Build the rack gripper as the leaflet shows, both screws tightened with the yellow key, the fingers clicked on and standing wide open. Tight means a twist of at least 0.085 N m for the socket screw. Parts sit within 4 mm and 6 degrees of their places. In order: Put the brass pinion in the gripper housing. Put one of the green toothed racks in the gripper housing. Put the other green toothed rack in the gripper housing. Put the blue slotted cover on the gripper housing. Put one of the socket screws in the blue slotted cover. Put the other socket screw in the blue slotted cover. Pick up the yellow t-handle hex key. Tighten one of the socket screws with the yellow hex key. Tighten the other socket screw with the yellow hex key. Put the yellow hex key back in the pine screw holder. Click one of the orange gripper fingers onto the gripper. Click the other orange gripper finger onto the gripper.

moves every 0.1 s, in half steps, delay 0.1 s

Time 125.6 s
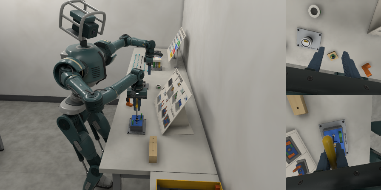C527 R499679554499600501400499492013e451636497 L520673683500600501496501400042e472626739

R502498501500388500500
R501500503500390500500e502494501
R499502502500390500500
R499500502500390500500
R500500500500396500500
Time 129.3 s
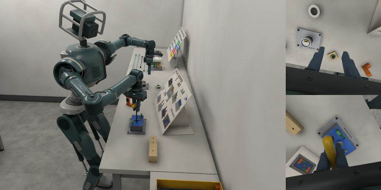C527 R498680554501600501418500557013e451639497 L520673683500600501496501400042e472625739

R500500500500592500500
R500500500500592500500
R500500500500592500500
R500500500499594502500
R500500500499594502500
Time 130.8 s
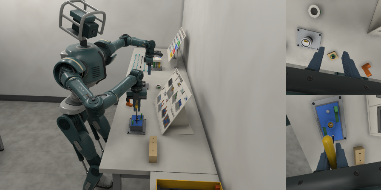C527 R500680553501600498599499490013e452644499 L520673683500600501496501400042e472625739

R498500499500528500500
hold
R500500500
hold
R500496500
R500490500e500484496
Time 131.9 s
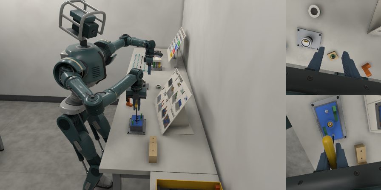C527 R500679553501600499600499501013e451640498 L520673683500600501496501400042e472625739

R498500499500390500500
R500500500500390500500
R500498500500390500500
R500498500500390500500
R501500498500390500500
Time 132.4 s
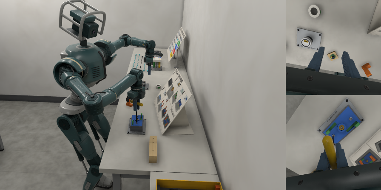C527 R500679554501600500549499587013e451639497 L520673683500600501496501400042e472626739

R501500498500390500500
R501500498500388500500
R501500498500388500500
R502500501500390500500
R502500501500390500500
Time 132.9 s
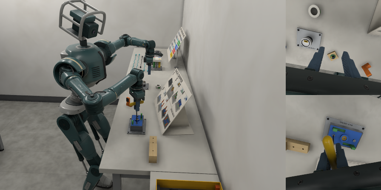C527 R499679554500600501449499586013e451639497 L520673683500600501496501400042e472626739

R501500498500390500500
R501500498502390501500
R500500500502390501500e499488497
R502500501500388500500
R502498501500388500500
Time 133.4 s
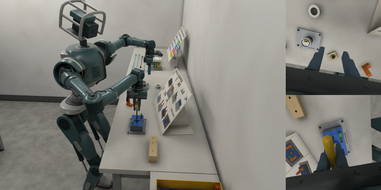C527 R499679553499600501400499500013e451637497 L520673683500600501496501400042e472626739

R500498500500390500500
R500498500500390500500
R500500500500390500500
R502500501500390500500
R501500503500394500500
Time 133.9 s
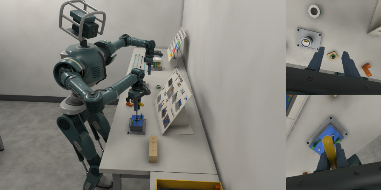C527 R499679552498600500451499413013e452636497 L520673683500600501496501400042e472626739

R499498502500400500500
R500498500500428500500
R500500500500470500500
R500500500500494500500
hold
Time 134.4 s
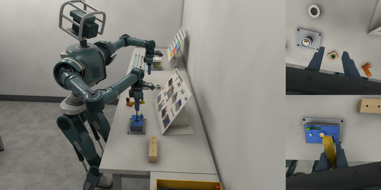C527 R499678552499600499521499402013e452636497 L520673683500600501496501400042e472626739

R500500500
hold
R500502500
R500504500500502500500
R500506500
R500506500
R499506502
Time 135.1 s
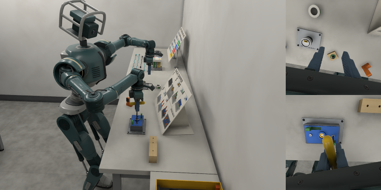C527 R499679552499600499520499402013e452636497 L520673683500600501496501400042e472626739

R500504500
hold
R500500500500522500500
R500500500500558500500
R498500499500582500500
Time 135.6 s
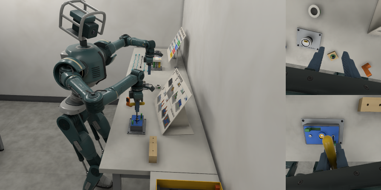C527 R499680552499600499514499401013e452637497 L520673683500600501496501400042e472626739

R498500499500590500500
R498500499500592500500
R498500499500592500500
R498500499500594500500
R498500499500594500500
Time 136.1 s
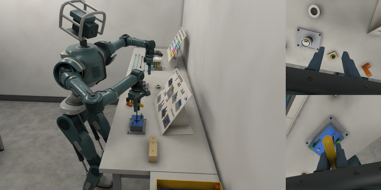C527 R498680553499600500436499423013e451638497 L520673683500600501496501400042e472626739

R498500499500592500500
R497500501500592500500
R497500501500594500500
R497500501500592500500
R497500501501592503500
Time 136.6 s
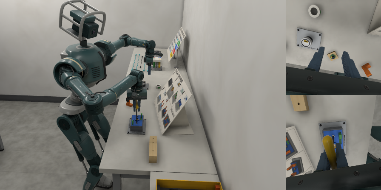C527 R498680554500600501400500501013e451639497 L520673683500600501496501400042e472626739

R499500502501592503500
R499500502500594500500
R499500502500594500500
R500500500500592500500
R500500500500592500500
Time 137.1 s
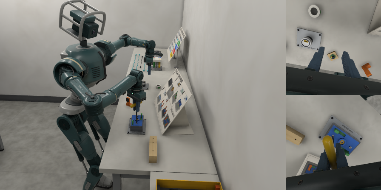C527 R499680554500600501437499578013e451641497 L520673683500600501496501400042e472626739

R500500500500594500500
R500500500500594500500
R502500501499592502500
R502500501499592502500
R500500500500594500500
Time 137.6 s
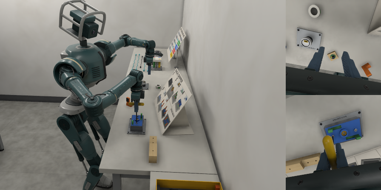C527 R500680554501600501519499598013e451642498 L520673683500600501496501400042e472626739

R500500500498594499500
R500500500499592502500
R500500500499592502500
R500500500500592500500
R500502500500594500500
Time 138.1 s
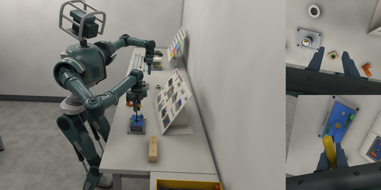C527 R500680554501600500588499547013e451644498 L520673683500600501496501400042e472626739

R500502500500592500500
R498502499500590500500
R498502499502576501500
R500500500501544503500
R500500500
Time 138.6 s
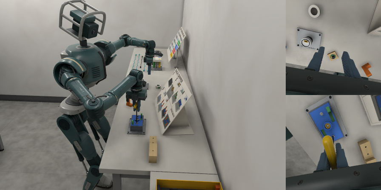C527 R500680553502600499594498467013e451646499 L520673683500600501496501400042e472626739

hold
hold
R498494499e499488497
R498486499500492500500e498472492
R500486500500460500500e497454486
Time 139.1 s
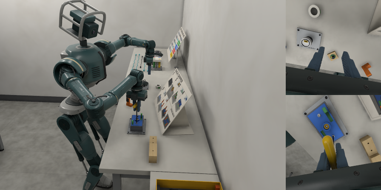C527 R500680553500600499592499461013e452645499 L520673683500600501496501400042e472626739

R499496502500424500500e500462493
R500500500500402500500
R500500500500394500500
R500500500500392500500
R498498499500390500500
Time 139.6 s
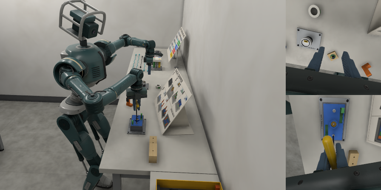C527 R500679553501600499595499530013e451638497 L520673683500600501496501400042e472626739

R498498499500390500500
R499500497501390498500
R501500498500390500500
R501500498500390500500
R500500500500388500500
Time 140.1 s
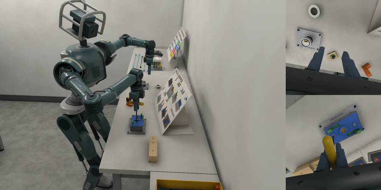C527 R500679554501600501522499597013e450638497 L520673683500600501496501400042e472626739

R498500499500388500500
R500500500500390500500e502492501
R501500498500390500500
R503500499500390500500
R503500499500390500500
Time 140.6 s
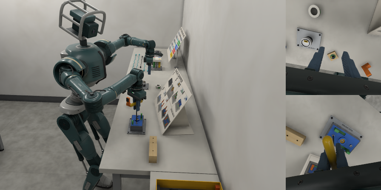C527 R499679554500600501427499568013e451636497 L520673683500600501496501400042e472625739

R500500500500390500500
R500500500500390500500
R502500501500390500500
R502500501500388500500
R502500501500388500500
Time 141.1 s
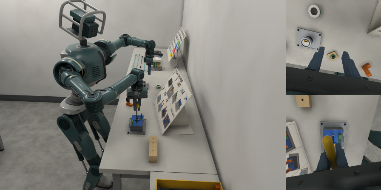C527 R498679553499600501404499471013e451636497 L520673683500600501496501400042e472625739

R502500501500390500500
R500498500500390500500
R500498500500390500500
R500500500500396500500
R499500502500410500500
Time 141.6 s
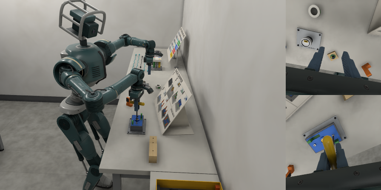C527 R499679552499600499478499402013e451636497 L520673683500600501496501400042e472625739

R499498502500446500500
R500498500500480500500
hold
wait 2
R500502500
R500504500500502500500
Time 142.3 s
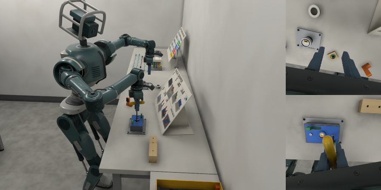C527 R499679552499600499522499402013e451635497 L520673683500600501496501400042e472625739

R500506500
R500508500
R500506500
R500504500
hold
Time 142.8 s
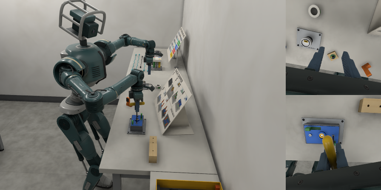C527 R499680552499600499521499402013e451636497 L520673683500600501496501400042e472625739

R500502500500506500500
R500502500500538500500
R500500500500570500500
R500500500500586500500
R498500499500590500500
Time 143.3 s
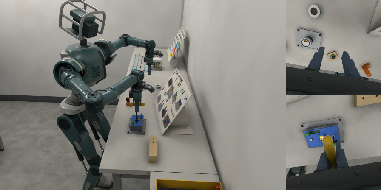C527 R499680552499600499493499400013e451637497 L520673683500600501496501400042e472625739

R498500499500592500500
R498500499500594500500
R498500499499594502500
R498500499499592502500
R497500501500592500500
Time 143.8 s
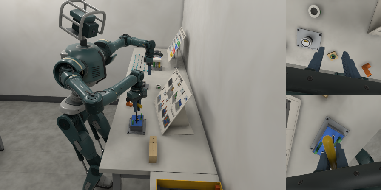C527 R498681553499600500419499441013e451638497 L520673683500600501496501400042e472625739

R497500501500594500500
R497500501500594500500
R499500502502592501500
R499500502502592501500
R499500502500594500500
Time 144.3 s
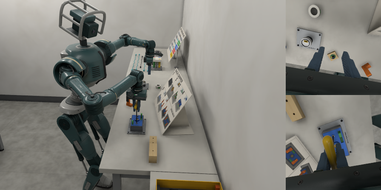C527 R498681554500600501403500525013e451639497 L520673683500600501496501400042e472625739

R499500502500594500500
R499500502502592501500
R499500502502592501500
R499500502500592500500
R499500502500592500500
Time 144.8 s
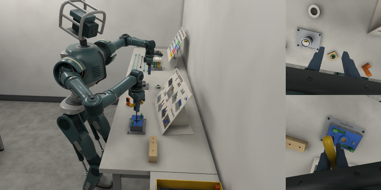C527 R499681554501600501458499591013e450641497 L520673683500600501496501400042e472625739

R502500501500594500500
R502500501502594501500
R500500500500592500500
R500500500500592500500
R500500500500594500500
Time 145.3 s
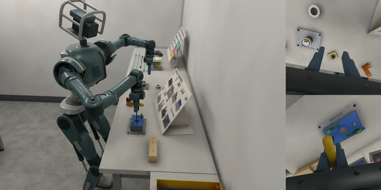C527 R500681554501600500543499590013e451642498 L520673683500600501496501400042e472625739

R500500500500594500500
R500502500500592500500
R500502500500592500500
R500502500502594501500
R500502500502592501500
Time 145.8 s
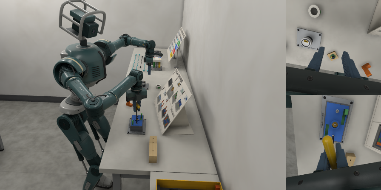C527 R500681553502600499597499524013e451644499 L520673683500600501496501400042e472625739

R500500500501588503500
R500500500499564502500
R500500500500528500500
hold
hold
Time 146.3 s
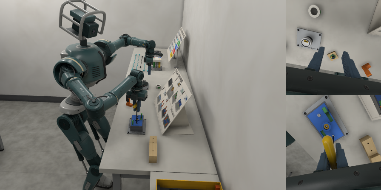C527 R500681553500600498592499461013e452646499 L520673683500600501496501400042e472625739

hold
R500494500
R500488500500494500500e502478494
R500488500500460500500e500452488
R498494499500424500500e496460488
R498498499500404500500
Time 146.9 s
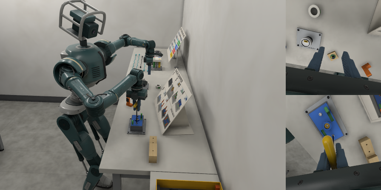C527 R500679553501600499596499473013e452641498 L520673683500600501496501400042e472626739

R498500499500394500500
R500500500500390500500
R500500500500390500500
R498500499500390500500
R499500497500390500500
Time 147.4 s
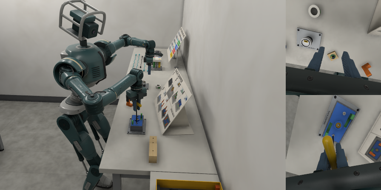C527 R500679554501600500575499566013e451639497 L520673683500600501496501400042e472626739

R501500498500390500500
R500500500500390500500
R500498500500388500500e498490496
R501498498500388500500
R501498498500390500500
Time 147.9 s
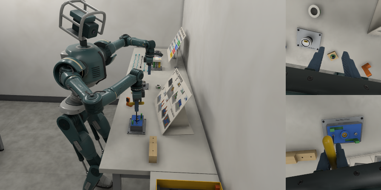C527 R499679554501600501481499598013e451637497 L520673683500600501496501400042e472626739

R501500498500390500500
R503500499500390500500
R502500501500390500500
R502500501500390500500
R500500500500390500500
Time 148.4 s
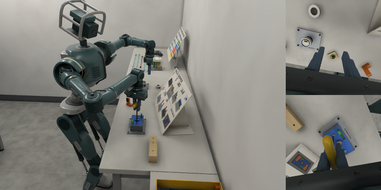C527 R499679554500600501405499533013e451637497 L520673683500600501496501400042e472626739

R500498500500388500500
R500498500500388500500
R502500501500390500500
R502500501500390500500
R501498503500390500500
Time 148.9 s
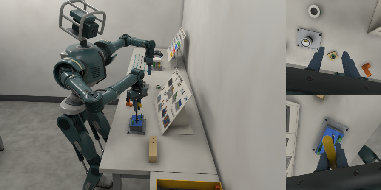C527 R499679553499600500425499434013e451636497 L520673683500600501496501400042e472626739

R499498502500390500500e503488502
R499500502500396500500
R500500500500410500500
R500500500500444500500
R500500500
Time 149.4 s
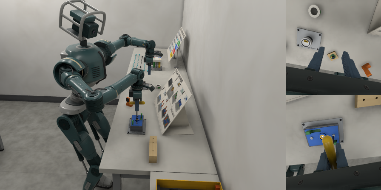C527 R499679552499600499512499401013e452635497 L520673683500600501496501400042e472626739

hold
hold
R500502500
R498504499
R498504499
R498506499
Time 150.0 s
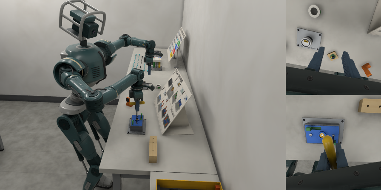C527 R499679552499600499521499402013e451635497 L520673683500600501496501400042e472626739

R500506500
R500506500
R500504500
hold
R500500500500520500500
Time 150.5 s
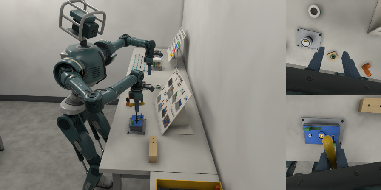C527 R499681552499600499521499402013e451636497 L520673683500600501496501400042e472626739

R500500500500554500500
R498500499500578500500
R498500499500588500500
R498500499500592500500
R498500499502594501500
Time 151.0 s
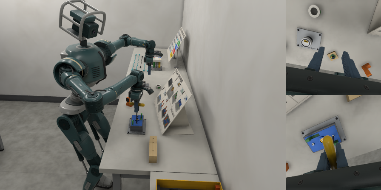C527 R499681552499600500469499405013e451636497 L520673683500600501496501400042e472626739

R498500499502594501500
R497500501499594502500
R497500501499594502500
R497500501500594500500
R497500501500594500500
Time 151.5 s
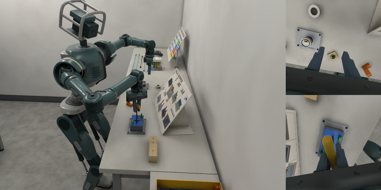C527 R498681553499600501407499465013e451638497 L520673683500600501496501400042e472626739

R499500502500594500500
R499500502500594500500
R500500500500594500500
R500500500502592501500
R500500500502594501500
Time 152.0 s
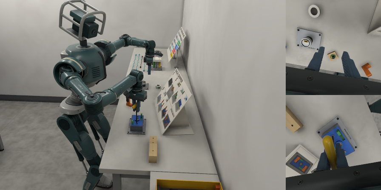C527 R498681554501600501414500550013e450639497 L520673683500600501496501400042e472626739

R499500502500594500500
R499500502499594502500
R502500501499594502500
R500500500500592500500
R500500500500594500500
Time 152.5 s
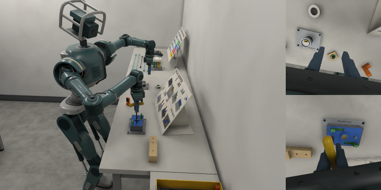C527 R499681555501600501485499599013e451640497 L520673683500600501496501400042e472626739

R500500500500592500500
R500500500499586502500
R500500500499576502500
R500500500500562500500
R500500500500556500500
